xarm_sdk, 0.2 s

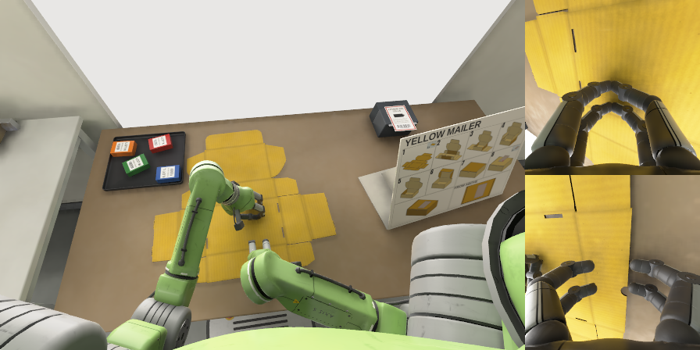R 232 -25 751, 26 0 -97, -97 -1 -26, 44, tips 18 -30 131, 18 30 131, -18 30 131, -18 -30 130. L 394 -27 756, 1 -42 -91, -1 91 -42, 0, tips 19 2 145, 18 -6 146, -18 -5 146, -18 4 145. Base. Camera 96 -9 1499, 49 -7 -87, -13 -99 0
right.set_servo_cartesian([231.9, -24.8, 750.7, -165.0, -0.3, -89.3])
right.set_gripper_position(298)
right.move_thumb(18.3, -30.2, 130.8)
right.move_index(18.4, 30.0, 130.6)
right.move_middle(-18.4, 30.0, 130.6)
right.move_ring(-18.4, -30.4, 130.4)
left.set_servo_cartesian([393.8, -27.4, 756.1, -154.9, 0.1, -179.2])
left.set_gripper_position(0)
left.move_thumb(18.8, 2.3, 144.7)
left.move_index(18.4, -6.3, 146.1)
left.move_middle(-18.4, -4.9, 145.9)
left.move_ring(-18.4, 3.9, 145.3)
base.move(0.0, 0.0, 0.0)

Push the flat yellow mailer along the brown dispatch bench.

right.set_servo_cartesian([232.2, -25.0, 747.5, -165.0, -0.2, -89.3])
right.set_gripper_position(296)
right.move_index(18.4, 30.5, 130.7)
right.move_middle(-18.4, 30.5, 130.7)
right.move_ring(-18.4, -30.8, 130.4)
left.set_servo_cartesian([393.2, -27.1, 752.7, -155.0, -0.2, -179.2])
left.move_thumb(18.6, -26.6, 123.1)
left.move_index(18.4, 36.9, 110.4)
left.move_middle(-18.4, 37.8, 110.3)
left.move_ring(-18.4, -37.1, 111.3)
